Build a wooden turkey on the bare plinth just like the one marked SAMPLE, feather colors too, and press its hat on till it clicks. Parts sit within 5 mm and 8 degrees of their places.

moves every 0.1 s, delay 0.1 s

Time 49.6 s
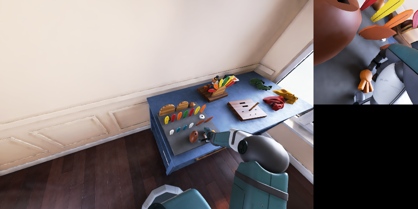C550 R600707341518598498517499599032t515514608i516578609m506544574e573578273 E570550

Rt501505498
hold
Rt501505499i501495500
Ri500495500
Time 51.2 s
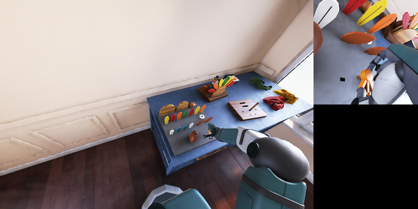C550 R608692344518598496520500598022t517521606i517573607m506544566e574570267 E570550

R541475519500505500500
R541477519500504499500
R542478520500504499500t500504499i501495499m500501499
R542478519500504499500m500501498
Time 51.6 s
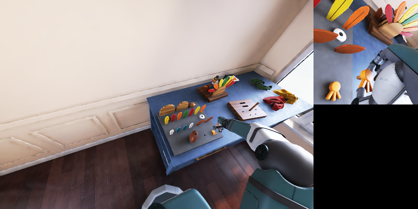C550 R625681352517598495527500596022t517521606i517573607m506544566e579574267 E570550

R542478517500504499500t500505499i501494499
R541477517501504499500t500506498i501493498
R538478517501504500500t500507499i501492498m500500499
R524486511t500507498
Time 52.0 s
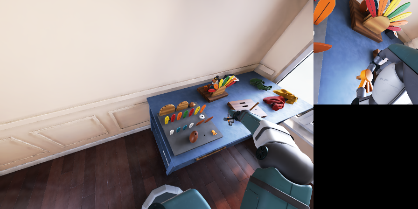C550 R642672360517598494533500595023t516521606i517572608m506545564e585582268 E570550

hold
R501499499
hold
hold
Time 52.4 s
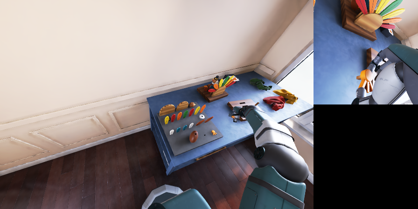C550 R646669362517598494534500594023t516521606i517572608m506545563e586584269 E570550

hold
R500500499 B502500501
B510500501
R501500500500500500500 B521500500
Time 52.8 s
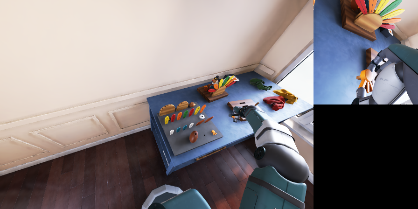C550 R647669362517598494534500594023t516521606i517572608m506545563e587583269 E570550

B532500499
B542500500
B550500500
B557500500
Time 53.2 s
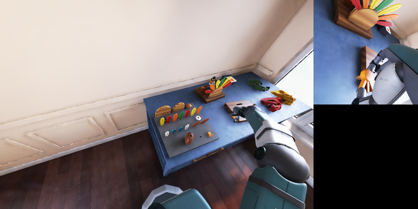C550 R647669362518598494534499594023t516521606i517572608m506545563e589583270 E570550

B563500500
B566500500
B567500500
B567500500
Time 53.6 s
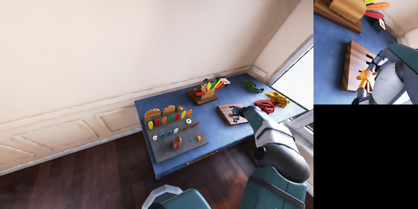C550 R646669362517598494534500594023t516521606i517572608m506545563e589583270 E570550

B565500500
B560500499
B554500499
R499499499 B546500500
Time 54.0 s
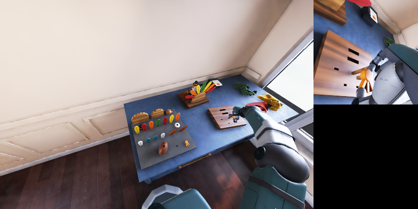C550 R646670362517598494534500594023t516521606i517572608m506545563e588583269 E570550

B538500500
B527500500
B516500500
hold
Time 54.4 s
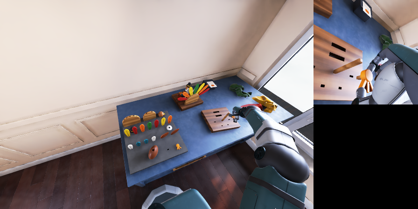C550 R646670362517598494534500594023t516521606i517572608m506545563e586583268 E570550

hold
hold
hold
R508521501500501500500
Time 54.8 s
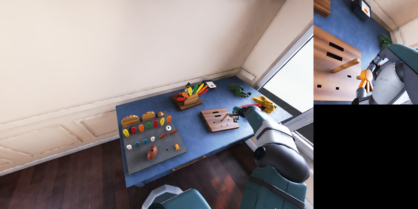C550 R646669362517598494534500594023t516521606i517572608m506545563e586583268 E570550

R514541501500502500500
R516553502500502500500
R514553502500502500500
R509547501501502500500
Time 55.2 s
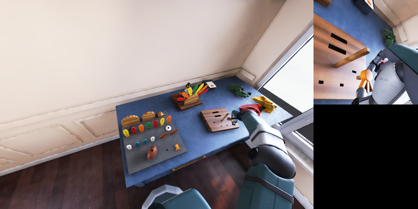C550 R652687362517598493536500593023t516521606i517572608m506545563e590601272 E570550

R505538501
R503522501
hold
R500500500
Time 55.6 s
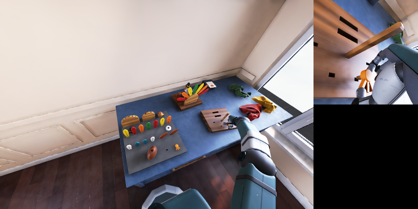C550 R654700363516598494537500593023t516521606i517572608m506545563e592611272 E570550

hold
hold
R500500499
R500500498
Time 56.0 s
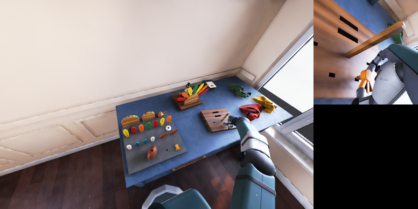C550 R654700363517598494537499593023t516521606i517572608m506545563e592611272 E570550

R501501498
R501502499
R500503500
R499504500
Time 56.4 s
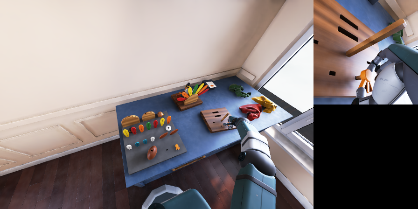C550 R654701363517598494537499593023t516521606i517572608m506545563e592611272 E570550

R499505500
R500504500
hold
hold
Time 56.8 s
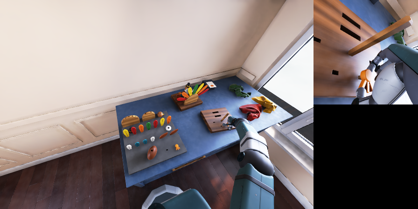C550 R654703363517598494537500593023t516521606i517572608m506545563e592612272 E570550

hold
hold
R501503500
R501507499499500500500
R501509499
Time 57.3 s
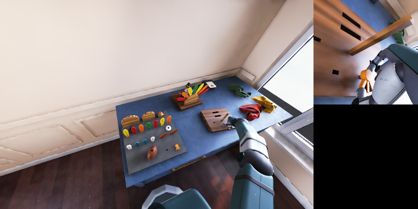C550 R654704363517598493537500593023t516521606i517572608m506545563e592614272 E570550

R501508500
R501504500
hold
hold
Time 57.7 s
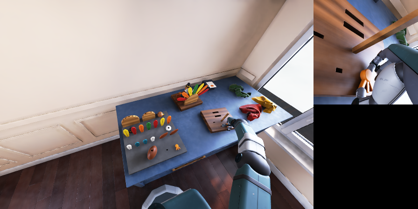C550 R654706363517598493537500593023t516521606i517572608m506545563e592616273 E570550

Rt500504499i500496499
Rt499500500i500499500
Rt500498500i500502500
Rt499496500i500504500
Rt499493502i499507501m500499503
Rt499493503i499507502m500500506
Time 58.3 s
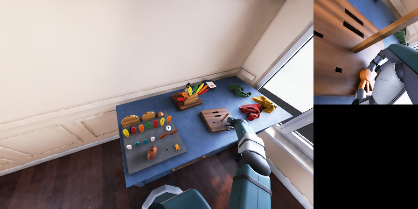C550 R654706363517598493537500593028t516517607i517575607m506544564e592616273 E570550

R500501500t500497501i498507502m500500506
Rm500500506
R500497499i499504501m500499505
R500487499m500499504
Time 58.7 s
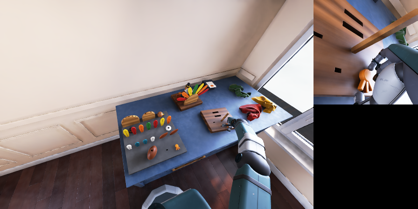C550 R654705363517598493537500593034t516514608i515581609m506544571e592615273 E570550

R495478495t500501500i500500501
R485475485500499500500i500497500
R473479474m500500501
R464485465499498500500
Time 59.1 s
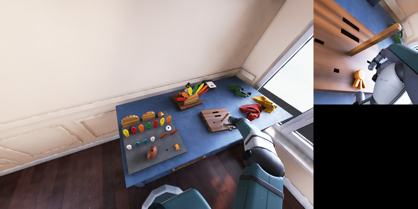C550 R648696357517598494536500593032t516515608i515580610m506543574e590596271 E570550

R458490463499497500500
R456493466499496500500
R454496469499495500500
R451498470499494500500
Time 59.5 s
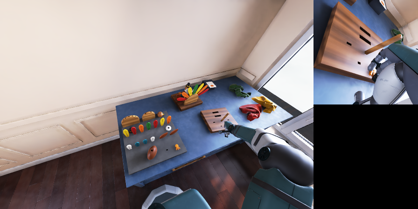C550 R630692342519598495531499595032t516515608i515580610m506543574e583575266 E570550

R448498471499493500500
R447497473499493500500
R446498477499492499500
R445500480499490499500
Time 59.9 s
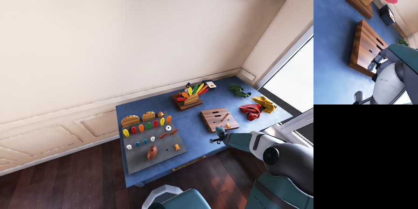C550 R608691330521598496521499598032t516515608i515580610m506543574e574564262 E570550

R444500483499490499500
R443499485499489500500
R442499486499488500500
R441499487500487499500
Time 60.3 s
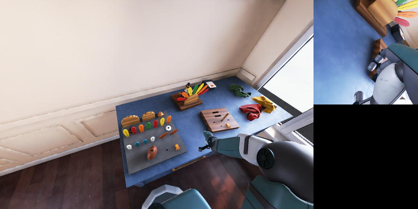C550 R584691323523597499504500600032t516515608i515580610m506543574e563558261 E570550

R441499488500487499500
R441501490500486500500
R441504493499486500500
R439504496500485500500
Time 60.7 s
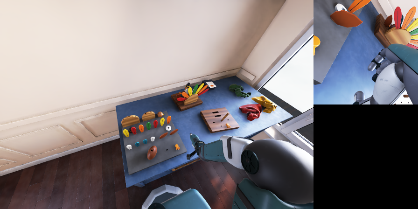C550 R560691318524597504484500599032t516515608i515580610m506543574e552555262 E570550

R443506499500486500500
R450511502500487500500
R464511502500491500500
R482506501
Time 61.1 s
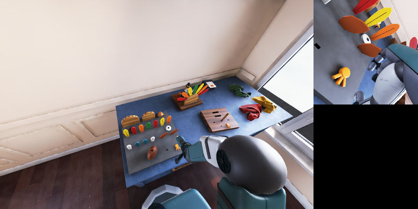C550 R541695318524597508467500594032t516515608i515580610m506543574e542558265 E570550

hold
R497500500
hold
R499508501
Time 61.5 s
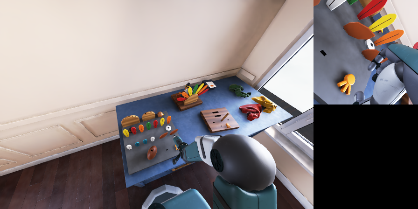C550 R539695318523597509466500594032t516515608i515580610m506543574e541558265 E570550

R500522501
R500530501500499500500
R499528501
R499520500
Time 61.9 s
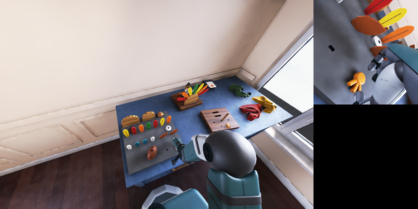C550 R539706319523597508466500594032t516515608i515580610m506543574e541567272 E570550

hold
R500504498500500500500
hold
Rt500499501
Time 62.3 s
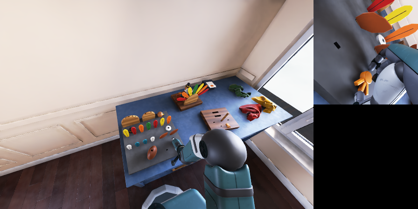C550 R539707319523597510466499594031t515515608i516579609m506543574e540569274 E570550

Rt501505499i501495499
hold
hold
R501502499t501498500i501495500
hold
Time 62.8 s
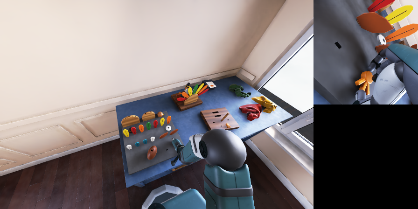C550 R539708319523597509466499594027t515517607i516575607m506543574e540569274 E570550

Ri501495501
Ri500495501
hold
Ri500495500
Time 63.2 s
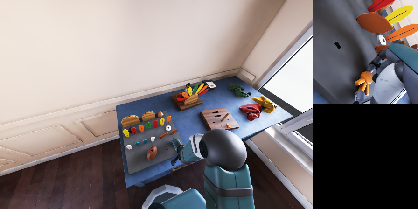C550 R539708319523597509466499594026t516515607i517569608m506543574e541569274 E570550

Rt500502500i500499500
Rt500505499i500497499m500500498
Rt501508499i501495498m500500497
Ri501493498m500500497
Rt501507499i501492498m500500497
R500500499m500500497
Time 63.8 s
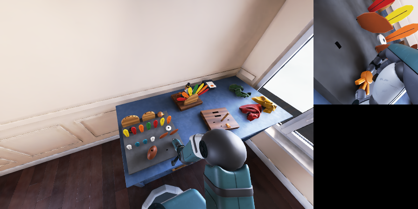C550 R539708319523597509466499594023t516519607i517570607m506543571e540569274 E570550

R500495499t501506498m500500497
R500491498m500500497
R501488498t500503498i501493497m500500497
R502485500t499501499i501495499m500500497
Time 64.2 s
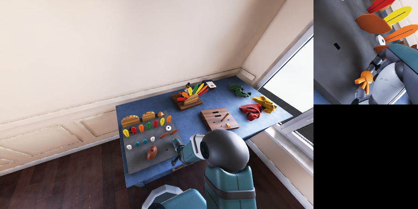C550 R539705318523597509466500594023t517519607i517571608m506543568e541566271 E570550

R504481501i501495498
R511478507500503500500i501494498m500501498
R523478517500506500500m500501499
R531481524500507500500
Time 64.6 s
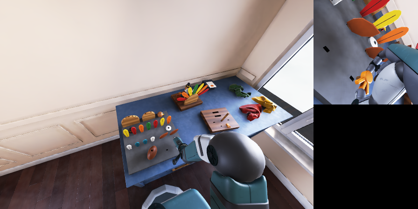C550 R542697321524597508468499595023t516519607i517570608m506544565e544560266 E570550

R533484525500508500500
R526488518500506500500t499502499i501494498
R513494508
hold
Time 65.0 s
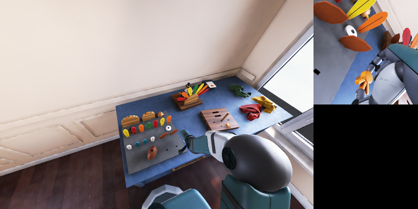C550 R553691329524597506477500597024t516519607i517570608m506544564e548558265 E570550

hold
hold
Rm500500501
B501500500
B506500500
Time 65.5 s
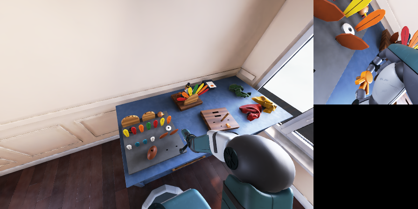C550 R554691330524597506477500597024t516519607i517570608m506544565e548558265 E570550

B515500500
B526500499
B537500499
B547500499
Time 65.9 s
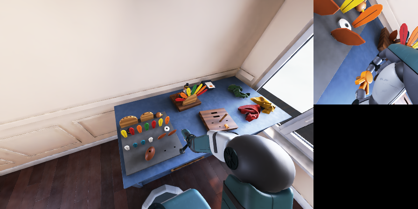C550 R554691330524597506477500597024t516519607i517570608m506544565e551558266 E570550

B554500499
B560500498
B564500498
B567500498
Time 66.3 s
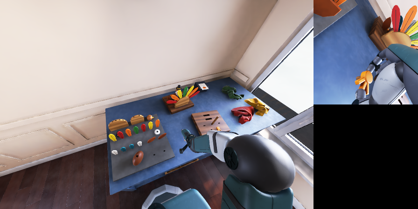C550 R554691330524597506477500597024t516519607i517570608m506544565e552558266 E570550

B567500498
R500500500 B566500498
B562500498
B557500498
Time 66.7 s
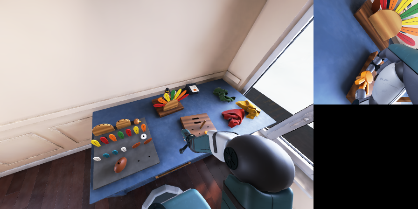C550 R554691330524597506477500597024t516519607i517570608m506544565e551558266 E570550

B549500499
B541500499
B532500499
B521500500
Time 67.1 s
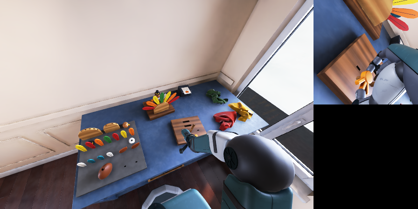C550 R554691330524597506477500597024t516519607i517570608m506544565e549558265 E570550

B509500500
hold
hold
hold
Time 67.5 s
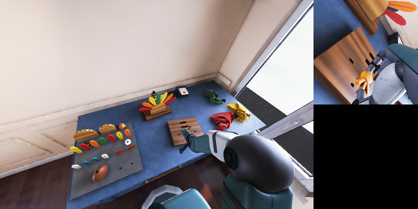C550 R554691330524597506477500597024t516519607i517570608m506544565e549558265 E570550

hold
hold
R509509505502502500500
R517518510504504500500
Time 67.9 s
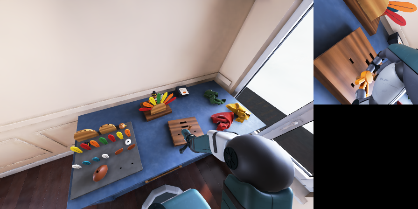C550 R554691330524597506478499597024t516519607i517570608m506544565e549560266 E570550

R514521509504503500500
R506519504
R502511501
R501504500
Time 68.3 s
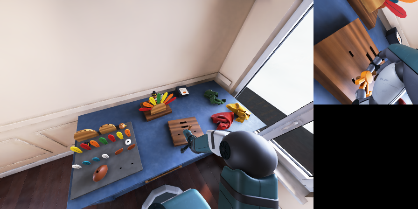C550 R559700333525596509481496598024t516519607i517570608m506544565e552566271 E570550

hold
hold
R501501500501500500500
R501503501
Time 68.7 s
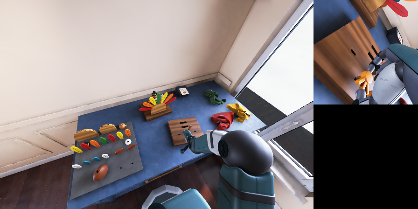C550 R559700333525596510481495598024t516519607i517570608m506544565e552567272 E570550

R501504501
R500504501
R500504500
R501505500t500503499i501493498m500500499
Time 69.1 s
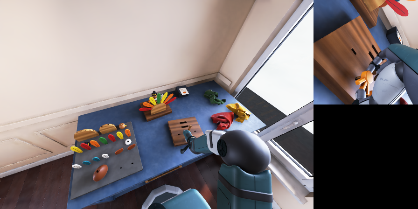C550 R559701334525596510481494598024t516519607i517570608m506544565e552568273 E570550

R501505500t500504499
Ri501492498m500501498
Rt500505499i501492498
hold
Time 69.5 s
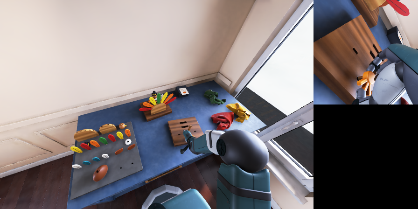C550 R560702334525596510481494598022t516520607i517569607m506545563e552569273 E570550

Rt500505498
R501497500
R501492500
R501493500500500500500t499503498i501493497m500500499
Rt499501499i501494498
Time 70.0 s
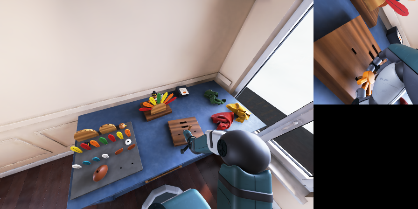C550 R560700333525596510481494598022t516520607i517570608m506545563e552567271 E570550

Rt499500499i501495498m500499500
Rm500499502
Ri501494498
R498503499501499499500
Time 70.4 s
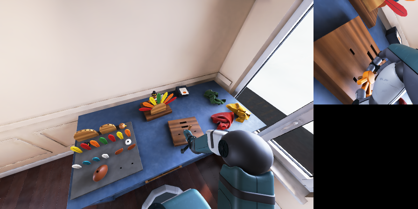C550 R560700333525596510481494598024t516519607i517570608m506544564e552567271 E570550

R497506498502498498500
R498505498502498498500
R499504499
R500504500
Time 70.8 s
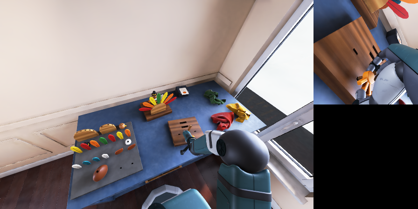C550 R559702333527595513479493597024t516518607i517570608m506544564e552569273 E570550

R500504500
R500505500t500502499
R499506500t500503499i501494498
Rt500502499i501495498
